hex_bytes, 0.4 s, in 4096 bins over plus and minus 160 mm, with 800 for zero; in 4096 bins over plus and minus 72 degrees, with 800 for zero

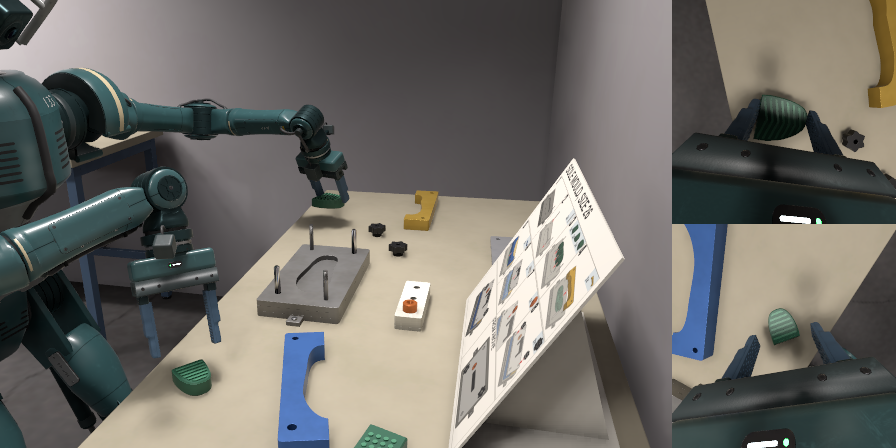R -213 422 741, 16 93 -32, -89 0 -46, 72. L -16 416 1426, 25 91 34, 81 0 -58, 65. Base. Camera 484, -1 33 95, 100 2 0

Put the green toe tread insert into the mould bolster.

8008008008008008005865B4A424DB75E801954804800800800
